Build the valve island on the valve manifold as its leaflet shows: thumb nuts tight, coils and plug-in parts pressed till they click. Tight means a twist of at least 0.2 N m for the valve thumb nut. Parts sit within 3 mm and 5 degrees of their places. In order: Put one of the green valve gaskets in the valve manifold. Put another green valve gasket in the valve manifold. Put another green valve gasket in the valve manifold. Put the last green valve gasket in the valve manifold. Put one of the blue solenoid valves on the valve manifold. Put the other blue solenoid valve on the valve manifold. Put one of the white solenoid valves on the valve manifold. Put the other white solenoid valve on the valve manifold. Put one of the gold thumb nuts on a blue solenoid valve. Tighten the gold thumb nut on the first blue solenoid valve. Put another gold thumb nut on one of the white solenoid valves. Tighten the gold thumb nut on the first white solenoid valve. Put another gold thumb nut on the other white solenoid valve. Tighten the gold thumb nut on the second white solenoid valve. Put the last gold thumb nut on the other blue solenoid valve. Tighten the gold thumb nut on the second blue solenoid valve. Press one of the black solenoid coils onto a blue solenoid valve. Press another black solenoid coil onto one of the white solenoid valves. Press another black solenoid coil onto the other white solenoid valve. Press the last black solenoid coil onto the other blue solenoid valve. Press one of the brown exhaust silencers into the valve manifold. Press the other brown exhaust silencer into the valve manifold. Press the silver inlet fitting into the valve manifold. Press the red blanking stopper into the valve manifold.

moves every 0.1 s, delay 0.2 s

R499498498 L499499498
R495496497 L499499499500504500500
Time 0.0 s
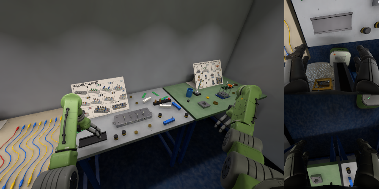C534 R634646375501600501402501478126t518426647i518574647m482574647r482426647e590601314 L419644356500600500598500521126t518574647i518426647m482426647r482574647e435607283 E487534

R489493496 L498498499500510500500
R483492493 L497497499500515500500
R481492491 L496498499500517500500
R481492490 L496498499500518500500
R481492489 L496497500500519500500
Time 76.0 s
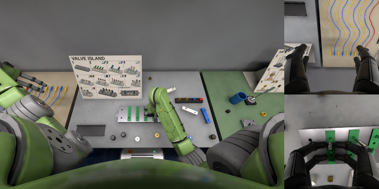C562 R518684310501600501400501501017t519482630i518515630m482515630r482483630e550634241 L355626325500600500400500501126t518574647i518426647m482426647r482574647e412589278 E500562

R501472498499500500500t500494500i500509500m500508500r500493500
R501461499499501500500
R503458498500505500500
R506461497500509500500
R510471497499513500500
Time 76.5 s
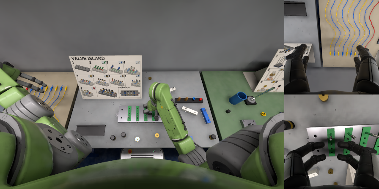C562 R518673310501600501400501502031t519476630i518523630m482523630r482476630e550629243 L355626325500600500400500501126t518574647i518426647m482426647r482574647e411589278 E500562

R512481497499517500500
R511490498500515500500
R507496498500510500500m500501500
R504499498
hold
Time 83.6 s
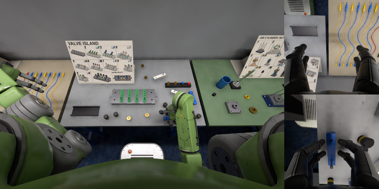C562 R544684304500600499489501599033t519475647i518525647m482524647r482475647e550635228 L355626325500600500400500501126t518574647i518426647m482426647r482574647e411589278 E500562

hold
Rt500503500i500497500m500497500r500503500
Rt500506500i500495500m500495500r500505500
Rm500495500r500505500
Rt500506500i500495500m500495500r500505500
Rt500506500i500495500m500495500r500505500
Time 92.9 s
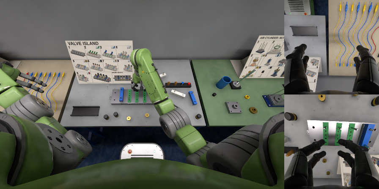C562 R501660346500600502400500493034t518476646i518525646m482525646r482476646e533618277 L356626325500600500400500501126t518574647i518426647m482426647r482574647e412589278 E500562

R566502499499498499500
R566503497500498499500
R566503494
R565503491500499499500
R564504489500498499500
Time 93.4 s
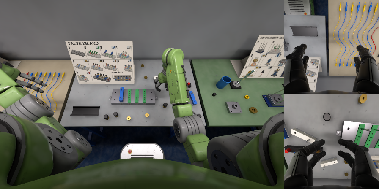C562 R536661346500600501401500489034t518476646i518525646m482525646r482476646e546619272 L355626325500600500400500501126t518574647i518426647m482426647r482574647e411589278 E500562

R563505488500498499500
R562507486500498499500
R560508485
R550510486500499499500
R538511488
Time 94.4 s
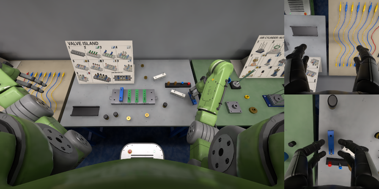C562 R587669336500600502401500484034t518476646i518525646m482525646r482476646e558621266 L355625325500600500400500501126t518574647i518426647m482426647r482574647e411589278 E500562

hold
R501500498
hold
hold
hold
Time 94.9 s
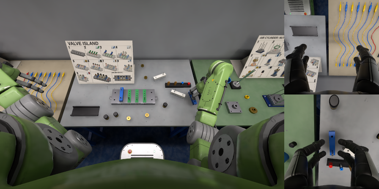C562 R588670336501600502401501484034t518476646i518525646m482525646r482476646e558621266 L355626325500600500400500501126t518574647i518426647m482426647r482574647e411589278 E500562

R500506500
R499513500499499500500
R499520499e499500499 Le500501501
R500524499
R501522499
R501517499
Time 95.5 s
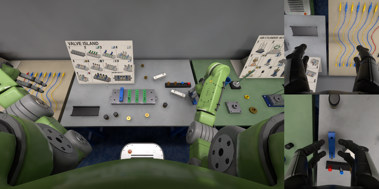C562 R588676336501600500401501483034t518476646i518525646m482525646r482476646e558622266 L355626325500600500400500501126t518574647i518426647m482426647r482574647e411589278 E500562

R501511499
R500507499
hold
hold
hold
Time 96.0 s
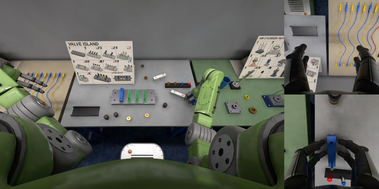C562 R588685336501600500401501483034t518476646i518525646m482525646r482476646e557625265 L355626325500600500400500501126t518574647i518426647m482426647r482574647e411590278 E500562

Rt500502500i500498500m500498500r500502500
Rt500505500i500496500m500496500r500504500
hold
Rt500505500i500496500m500496500r500504500
Rt500505500i500496500m500496500r500504500
Rt500505500i500496500m500496500
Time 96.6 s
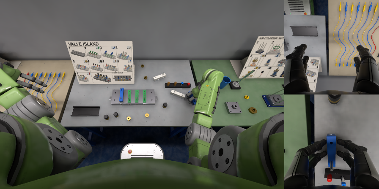C562 R588685336501600501401501483025t518480646i518521646m482521646r482479646e557626265 L355626325500600500400500501126t518574647i518426647m482426647r482574647e411590278 E500562

Rt500505500i500496500m500496500r500504500
Rt500499499i500501500m500501500r500504500
Rt500502499i500499500m500499500r500501500
Rt500514494i500482493m500482493r500516493
R501499499t500525488i500466482m500466482r500531483
R501493499501501500500t500531482i500457472m500457472r500541473
R499485500i500458473m500458473r500540474
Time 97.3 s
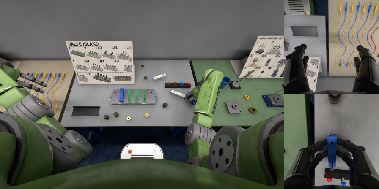C562 R588685336501600501401501483018t518485646i518518646m482518646r482484646e557626265 L355626325500600500400500501126t518574647i518426647m482426647r482574647e411590278 E500562

R493477502m500459474
R486471506500501501500r500539475
R474469510
R462471514500502500500
R453476515500503500500
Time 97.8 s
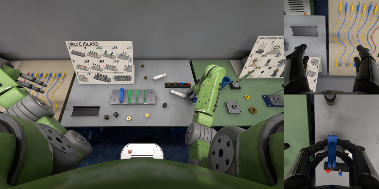C562 R584676337501600502401501485015t519486645i518517646m482516646r482485645e557623266 L355626325500600500400500501126t518574647i518426647m482426647r482574647e411590278 E500562

R446480513500503501500
R442485510500503501500
R442488507500503501500
R441491504500503501500
R440494500500503501500
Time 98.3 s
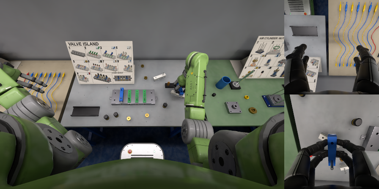C562 R558664345501600501401502490015t519486646i518517645m482516646r482485645e551619270 L355627325500600500400500501126t518574647i518426647m482426647r482574647e411590278 E500562

R440496496500503501500
R441496492500504501500
R444497489500503501500
R449498487500503501500
R460500488
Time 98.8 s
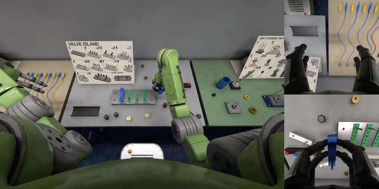C562 R525661344502600501400502496015t519486646i518517645m482516646r482485645e542619272 L355627325500600500400500501126t518574647i518426647m482426647r482574647e411590278 E500562

R471502490500501501500
R484503494500501501500
R494503497
R499504498
R500502498501500501500
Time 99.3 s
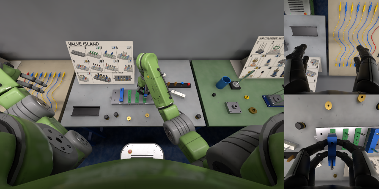C562 R505661340502600501400502500015t519486646i518517645m482516646r482485645e536620273 L356627325500600500400500501126t518574647i518426647m482426647r482574647e412590278 E500562

R501501499
hold
R501499499
hold
hold
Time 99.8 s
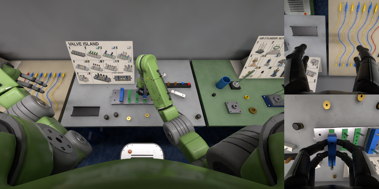C562 R504663339501600502400501500015t519486645i518517645m482516646r482485645e536622272 L356627325500600500400500501126t518574647i518426647m482426647r482574647e412590278 E500562

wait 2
R501499498500499500500
R501500496499497500500
R501501496499497500500
R502502498
R501502499
R501503499
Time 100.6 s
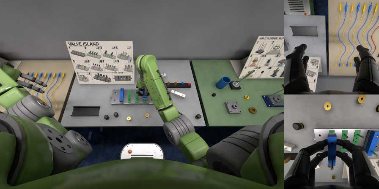C562 R504663338501600501400501497015t519486646i518517645m482516646r482485645e536622272 L356627325500600500400500501126t518574647i518426647m482426647r482574647e412590278 E500562

R501504499
R501505499
R501505498t500529484m500459473
R501504498
R501504498
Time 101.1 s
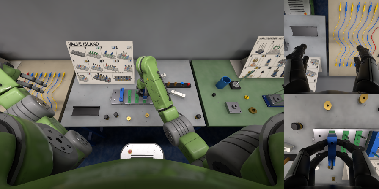C562 R504666339501600500400501497015t519486645i518517645m482516646r482485645e536623272 L356627325500600500400500501126t518574647i518426647m482426647r482574647e412590278 E500562

R501505498
R501505498
R501504498
R501504498
R501505498
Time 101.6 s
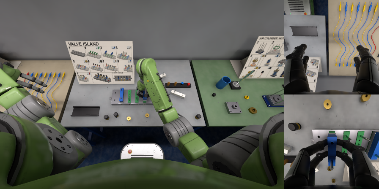C562 R504669338501600501400501497015t519486646i518517645m482516645r482485645e536625271 L356627325500600500400500501126t518574647i518426647m482426647r482574647e412590278 E500562

R501505498
R501504498
R501504498
R501504498
R501505498
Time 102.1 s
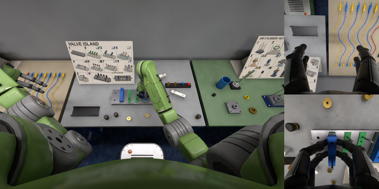C562 R504672338501600501400501497015t519486646i518517645m482516645r482485645e537626270 L356627325500600500400500501126t518574647i518426647m482426647r482574647e412590278 E500562

R501505498
R501504498
R501505498
R501506498
R501505498
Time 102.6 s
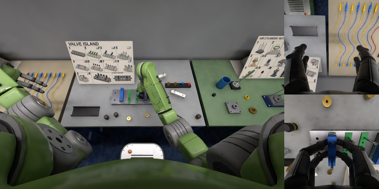C562 R504674338501600501400501497015t519486646i518517645m482516645r482485645e537627270 L356627325500600500400500501126t518574647i518426647m482426647r482574647e412590278 E500562

R501504498
R501506498
R502506499
R501499499500500500500
R501499499499500500500
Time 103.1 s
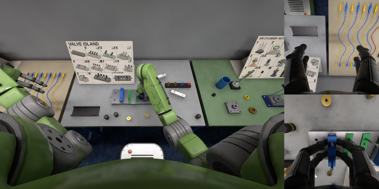C562 R504676339501600502400501497015t519486646i518517645m482516645r482485645e537629270 L356626325500600500400500501126t518574647i518426647m482426647r482574647e412590278 E500562

hold
hold
hold
hold
Rt500520491i500470485m500471486r500528486
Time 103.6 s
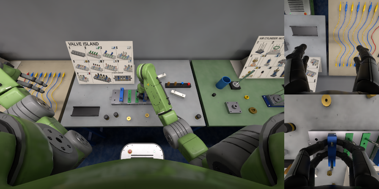C562 R504676338501600502400501497015t519486646i518517645m482516645r482485645e537628270 L356627325500600500400500501126t518574647i518426647m482426647r482574647e412590278 E500562

R501501499499500500500t500505499i500492498m500492498r500507498
Rt500499500i500501500m500501500r500500501
R502499499t500499499i500501500m500501500r500499500
R501493499t500499499i500501500m500501500r500499500
R501484499499500500500t500498499i500501499m500501499r500499499
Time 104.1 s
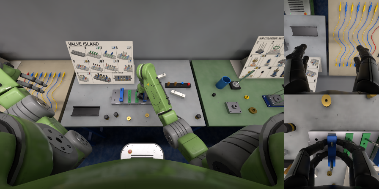C562 R504676339501600501400501497018t519484647i518519646m482517646r482483646e537628270 L356627325500600500400500501126t518574647i518426647m482426647r482574647e412590278 E500562

R502472502499501500500t500493500i500505500m500505500r500494500
R504466505500504500500t500493500i500506500m500506500r500494500
R507474511500509500500t500495501i500503501m500504501r500495501
R513486518500514500500m500502501
R520494530500523500500
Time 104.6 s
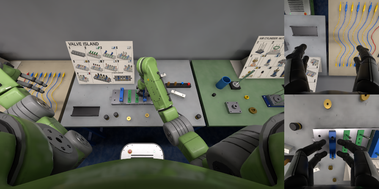C562 R505665340501600500400501500030t519477646i518523646m482522646r482478646e536623272 L356626325500600500400500501126t518574647i518426647m482426647r482574647e412590278 E500562

R525499541500531499500r500499500
R530502550500537499500i500501500
R533504555501541500500
R533506553501540500500
R530508547501537500500
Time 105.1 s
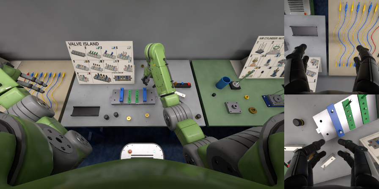C562 R516663358502600499411502546033t519476647i518524647m482524646r482476646e536620288 L356626325500600500400500501126t518574647i518426647m482426647r482574647e412590278 E500562

R524511537502530500500
R518513527502522499500
R511512515502513500500
R505510506502506500500
R502507501502502500500
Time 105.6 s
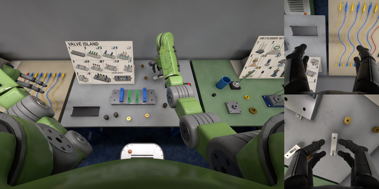C562 R530668381502600497454504589034t519476647i518525647m482524646r482475646e540613307 L355626325500600500400500501126t518574647i518426647m482426647r482574647e411590277 E500562

R501503500
hold
R501500499
hold
hold
